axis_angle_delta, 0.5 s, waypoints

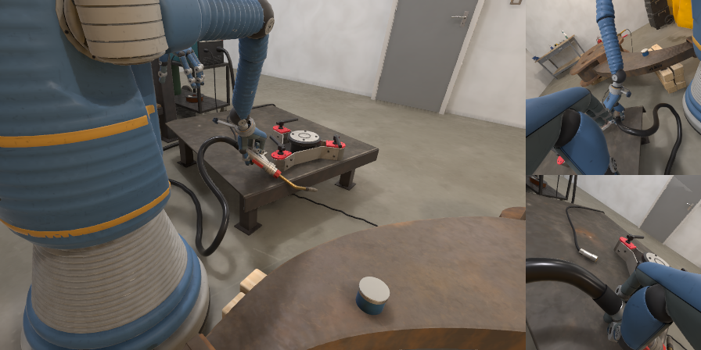R 722 50 83, 0 5 -100, 98 19 1, 0, tips 22 62 194, 40 82 198, 10 83 198, -19 69 90. L 589 373 426, -1 -1 -100, -29 96 0, 154, tips 26 17 196, 37 -167 198, 7 -168 200, -22 -169 194. Camera -245 -802 744, 68 53 -50, 63 -77 4

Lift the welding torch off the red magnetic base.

right position: -0.1 -0.1 1.0; rotation: -0.98 0.19 -0.08 1.0; thumb: 0.7 1.9 -0.6; index: -0.2 -1.3 -0.5; middle: -0.1 -1.0 -0.5; ring: 0.0 0.0 0.1
left position: 0.0 0.0 0.0; rotation: 0.84 -0.54 0.02 0.1; thumb: 0.0 0.0 0.0; index: 0.0 0.0 0.0; middle: 0.0 0.0 0.0; ring: 0.0 0.0 0.0
